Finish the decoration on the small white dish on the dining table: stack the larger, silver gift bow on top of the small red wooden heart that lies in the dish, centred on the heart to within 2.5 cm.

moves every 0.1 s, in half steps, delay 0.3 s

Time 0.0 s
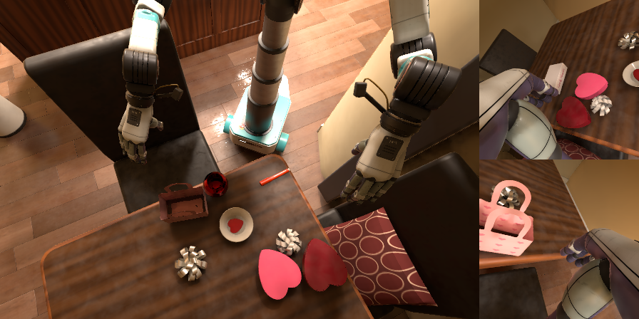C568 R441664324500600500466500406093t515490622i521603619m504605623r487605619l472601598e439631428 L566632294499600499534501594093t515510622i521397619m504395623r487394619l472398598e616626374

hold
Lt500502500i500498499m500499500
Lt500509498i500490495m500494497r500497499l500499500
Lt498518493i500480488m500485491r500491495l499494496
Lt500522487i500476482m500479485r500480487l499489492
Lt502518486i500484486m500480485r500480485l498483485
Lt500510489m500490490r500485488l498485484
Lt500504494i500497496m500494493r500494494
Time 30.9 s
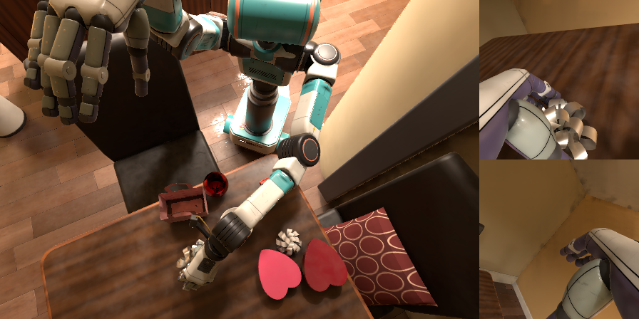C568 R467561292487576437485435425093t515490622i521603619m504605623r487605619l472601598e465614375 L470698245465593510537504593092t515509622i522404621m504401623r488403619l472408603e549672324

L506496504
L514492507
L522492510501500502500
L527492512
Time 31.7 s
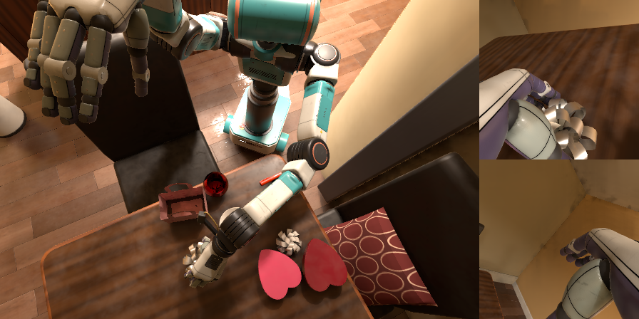C568 R467561292487576437485435425093t515490622i521603619m504605623r487605619l472601598e465614375 L476696248464593510537505593092t515509622i522404621m504401623r488403619l472408603e556675322

L541492534i499502500r500503501
L542494536503500503500
L540498537
L541500539502502504500
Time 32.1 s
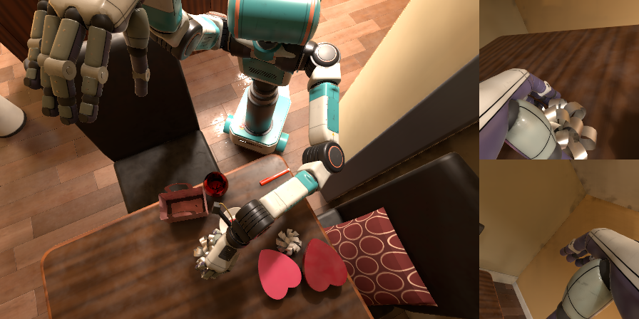C568 R467561292487576437485435425093t515490622i521603619m504605623r487605619l472601598e465614375 L484694254461592510537505593092t515509622i522404621m504401623r488403619l472408603e569679321

L538500538502502504500m501504500r500501500
L535502535
L530504533503500503500
L525508528
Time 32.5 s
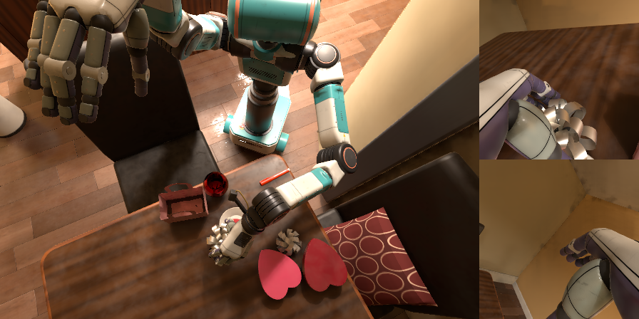C568 R467561292487576437485435425093t515490622i521603619m504605623r487605619l472601598e465614375 L493694262459591511537505593092t515509622i521404621m504401623r487404620l472408603e582684322

L521508524r501503501
L516508521501502502500
L512506517502502504500
L507508512t499491501r500501500e517502504
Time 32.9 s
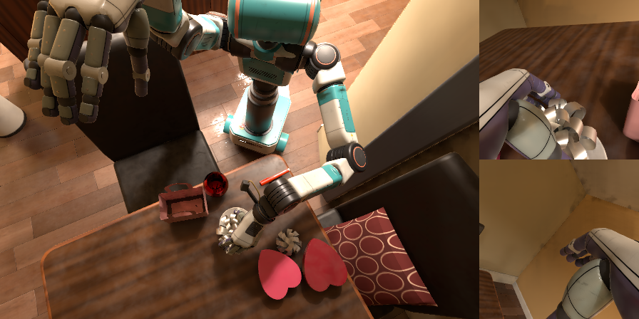C568 R467561292487576437485435425093t515490622i521603619m504605623r487605619l472601598e465614375 L499696269458590512537505593092t515509622i521404621m504401623r487403619l472408603e592688324

L506506508
L504504505501500502500
L502502504
hold
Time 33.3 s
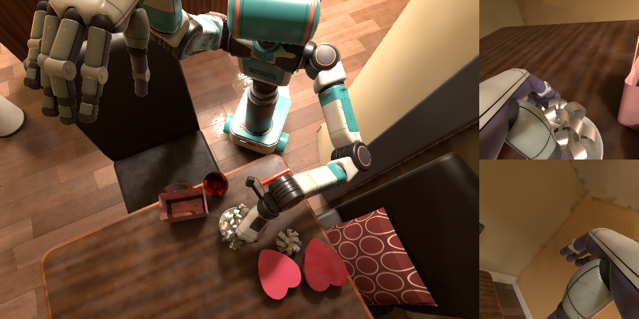C568 R467561292487576437485435425093t515490622i521603619m504605623r487605619l472601598e465614375 L501697272457589513537505593091t515509622i521404621m505401623r487403620l472408603e597689325

hold
hold
L500502500
L500504500
L501506502
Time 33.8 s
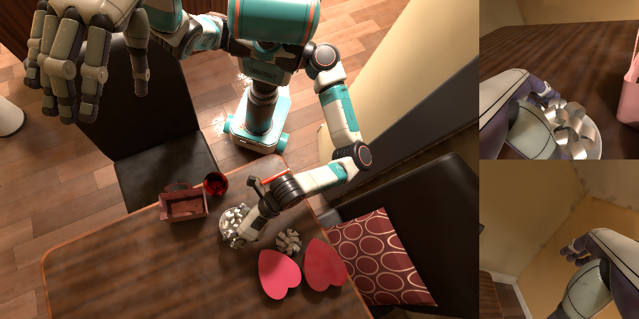C568 R467561292487576437485435425093t515490622i521603619m504605623r487605619l472601598e465614375 L501698273456589513537505593091t515509622i521403621m505401623r487403619l472408603e598690326

L501506502
L500508500
L500510500m500505500r501503501
L499510503
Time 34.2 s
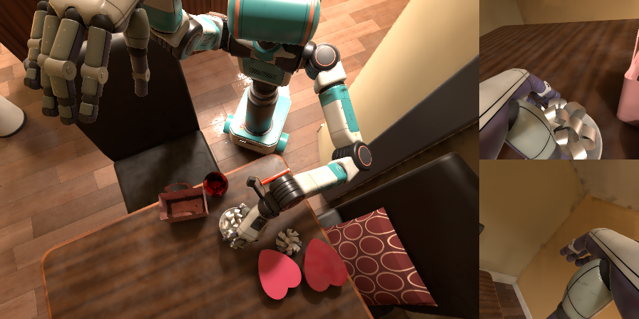C568 R467561292487576437485435425093t515490622i521603619m504605623r487605619l472601598e465614375 L501699273456589513537505593091t515509622i521403621m505401623r487403619l472408603e598690326

L501508502
L501506502t500492502r500501500
L501506502
hold
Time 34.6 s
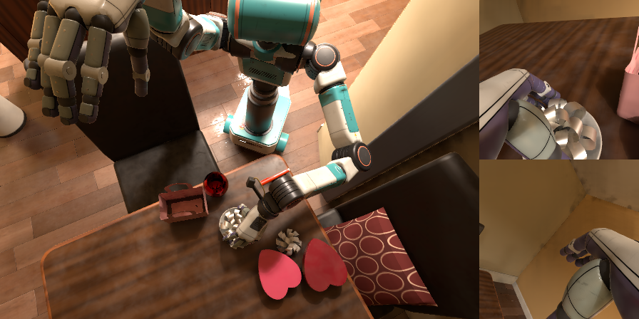C568 R467561292487576437485435425093t515490622i521603619m504605623r487605619l472601598e465614375 L501701273456589514537505593091t515509622i521403621m504401623r488403620l472408603e598692326

Li500501500r500503501
hold
hold
Lt500496501i500501500m500502500r500502500
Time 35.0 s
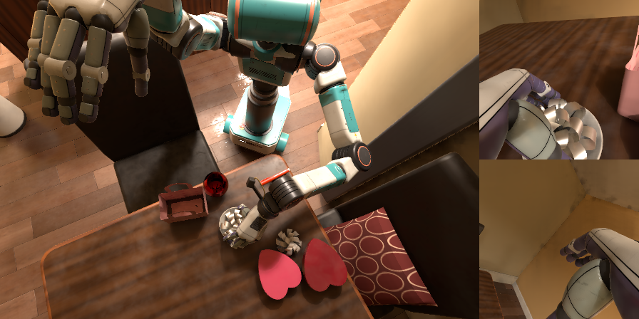C568 R467561292487576437485435425093t515490622i521603619m504605623r487605619l472601598e465614375 L501702273456589513537505593092t515509622i521403621m504401622r488402619l472408603e599692327

Lt499500500m500501500r500500499
Lt500501500i500499500m500499500r500499500
Lt500501499r500499500l500499500
Lt500501499i500499500m500499500l500498499
Lt500502499i500499500m500499500r500498500
Lt499504497i500497499m500496500r500497500l500497499
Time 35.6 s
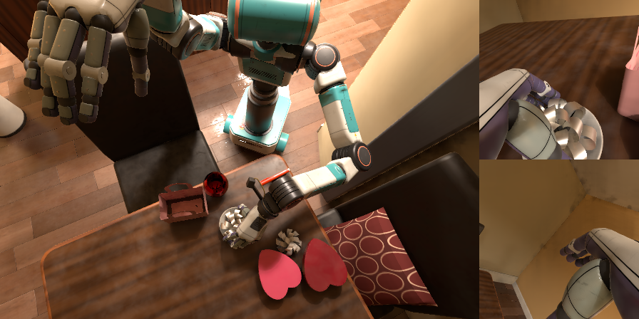C568 R467561292487576437485435425093t515490622i521603619m504605623r487605619l472601598e465614375 L501702273456589514537505593093t515510622i521402621m504400622r488400619l472408603e599692327

Lt499505497
Lt500503498m500498500r500498500l500498499
Lt500500501i500496499m500497500r500498500l500496498
Lt499502500i500492497m500494498r500493498l500495497
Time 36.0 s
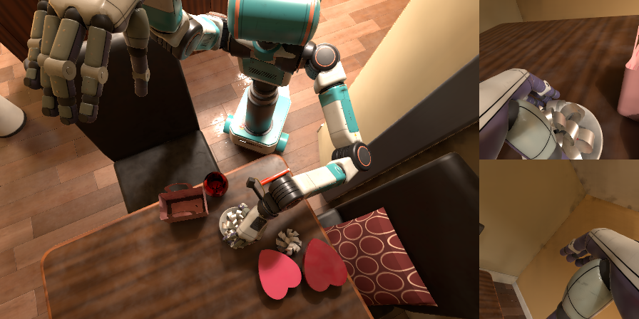C568 R467561292487576437485435425093t515490622i521603619m504605623r487605619l472601598e465614375 L501703273456589514537504593093t515513620i521400620m504398622r488398619l472405602e599692327

Lt500502500i500493497l500492495
Lt500501499
Lt501499500
Lt499501499i500497498m500497498r500497498l500496497
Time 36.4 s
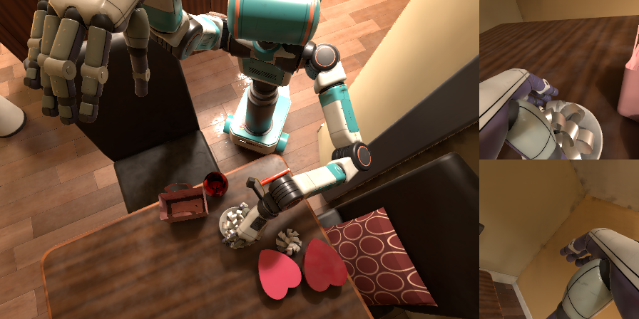C568 R467561292487576437485435425093t515490622i521603619m504605623r487605619l472601598e465614375 L501703273456589514537505593093t514516619i522394618m504392621r488393618l472400600e599692327

Lt499503498i500496497m500496497r500496497l500496497
Lt500503499l500496497
Lm500498499r500498499
Lt501502499i500498499m500498499r500497499l500497497
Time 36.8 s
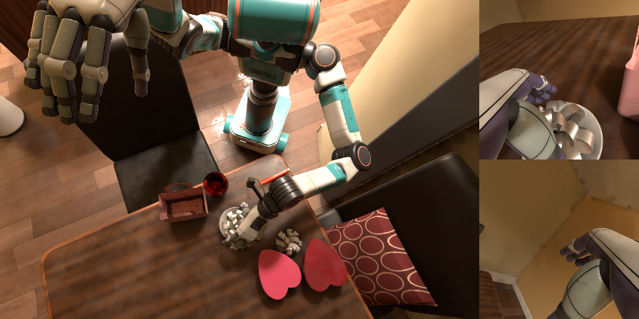C568 R467561292487576437485435425093t515490622i521603619m504605623r487605619l472601598e465614375 L501702273456589514537505593093t514516618i522390616m504389620r488389616l472394595e599692327

Lt499504498i500496497m500496497r500496497l499496496
hold
Lt500502498l500498499
Lm500499500l500499500
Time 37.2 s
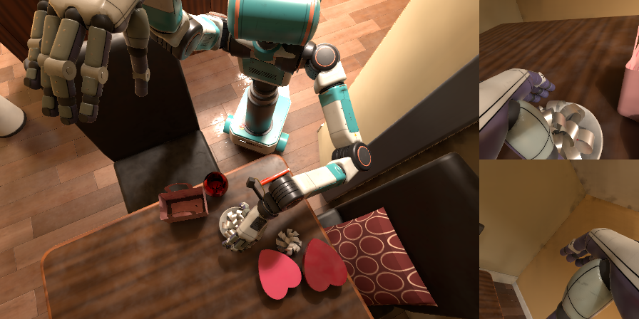C568 R467561292487576437485435425093t515490622i521603619m504605623r487605619l472601598e465614375 L501702273456589513537505593093t515519617i522387614m504386617r488385614l472390592e599692327

Lt501501500
L500494500t502501500
L500484500
L500474500
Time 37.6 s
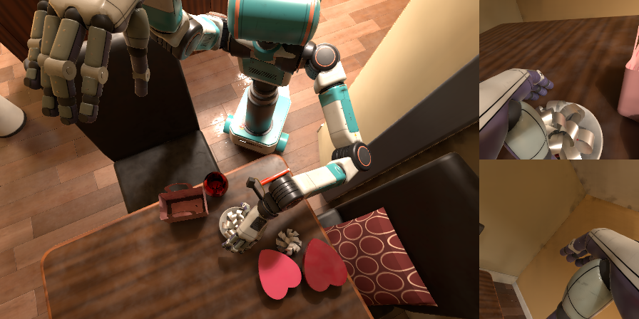C568 R467561292487576437485435425093t515490622i521603619m504605623r487605619l472601598e465614375 L501702273456589513537505593093t513521616i522384611m504382615r488383612l471387590e599692327

L500466500
L502462499t500501500r500499500
L503458501
L504454500
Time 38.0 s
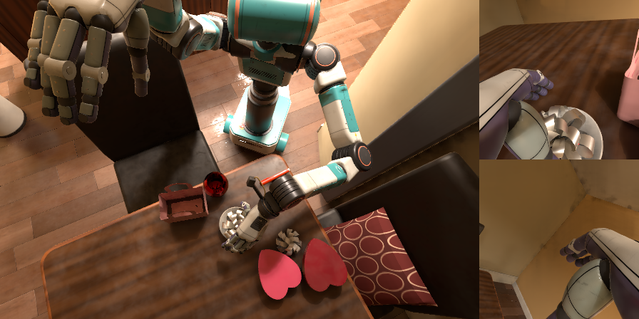C568 R467561292487576437485435425093t515490622i521603619m504605623r487605619l472601598e465614375 L501699273456589513537505593093t515523616i522384611m504382615r488383611l471387590e598691326

L506450498
L507450497i500499499m500499499l500499499
L511452495
L515452494
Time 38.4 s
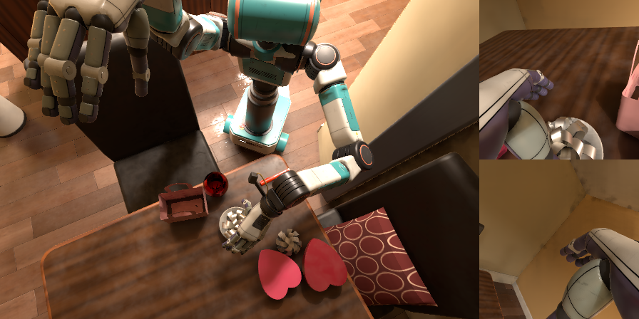C568 R467561292487576437485435425093t515490622i521603619m504605623r487605619l472601598e465614375 L502691273456589513537505593093t515523616i522384611m504382615r488382611l471387590e597687325

L517452493
L518456492t500501500i499499500r500499499l500499499
L521460489t500501499e504472498
L523462488
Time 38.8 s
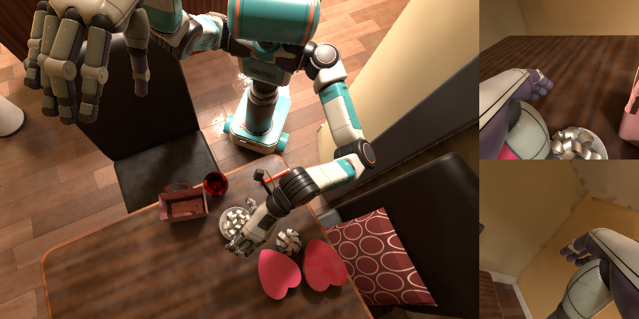C568 R467561292487576437485435425093t515490622i521603619m504605623r487605619l472601598e465614375 L505679271456589514537504593093t515523616i522383610m504381614r488381611l471386589e596681323

L523464488
L521470489t500502499m500499499
L523474488
L522478490
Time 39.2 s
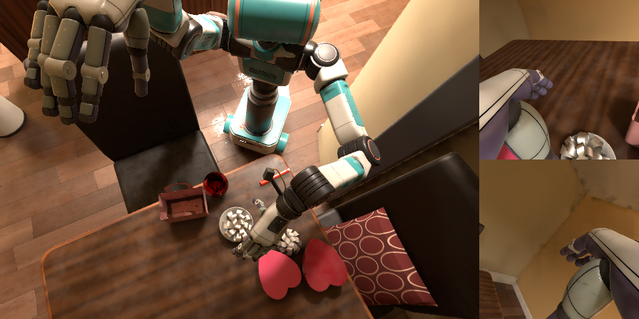C568 R467561292487576437485435425093t515490622i521603619m504605623r487605619l472601598e465614375 L510670269456589514537505593093t515523616i521382610m504381614r487381611l471385588e596676323

L518482492
L513488494
hold
hold
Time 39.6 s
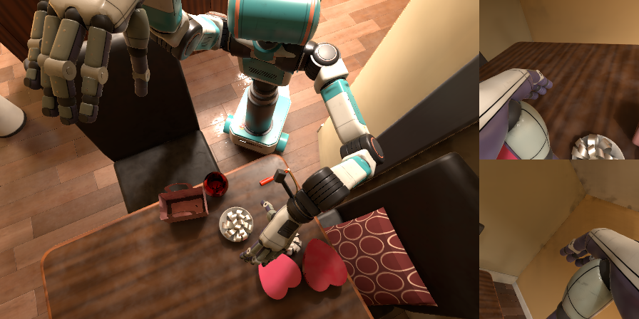C568 R467561292487576437485435425093t515490622i521603619m504605623r487605619l472601598e465614375 L514665266456589514537505593093t515524615i521382610m504380614r487381610l471385588e597673323

hold
hold
hold
hold
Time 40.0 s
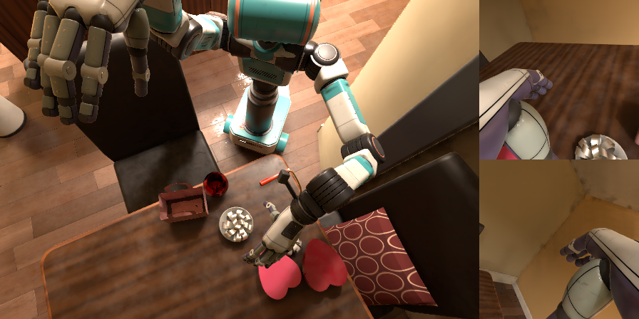C568 R467561292487576437485435425093t515490622i521603619m504605623r487605619l472601598e465614375 L515664265456589514537505593093t515524615i521382610m504380614r487381610l471385588e597672323

hold
L500498500
hold
hold
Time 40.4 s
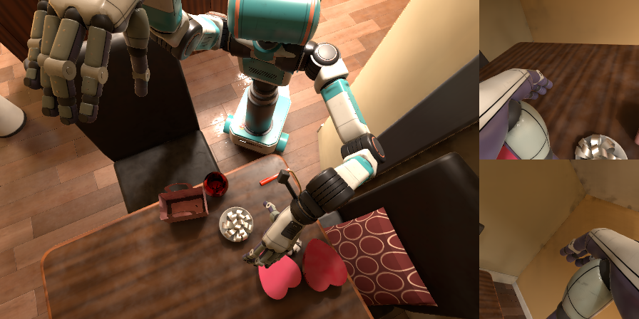C568 R467561292487576437485435425093t515490622i521603619m504605623r487605619l472601598e465614375 L515664265456589514537505593093t515524615i521382610m504380614r487381610l471385588e597672323

hold
hold
hold
hold
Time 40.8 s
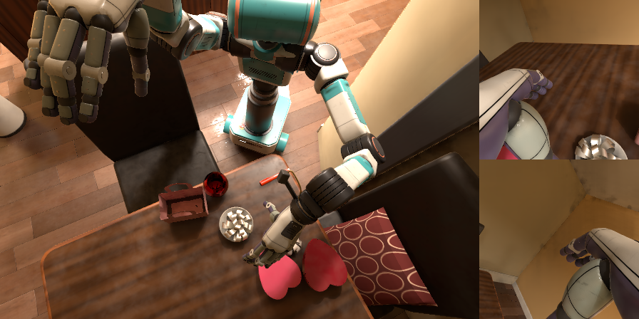C568 R467561292487576437485435425093t515490622i521603619m504605623r487605619l472601598e465614375 L515664265456589514537505593093t515524615i521382610m504380614r487381610l471385588e597672323

done
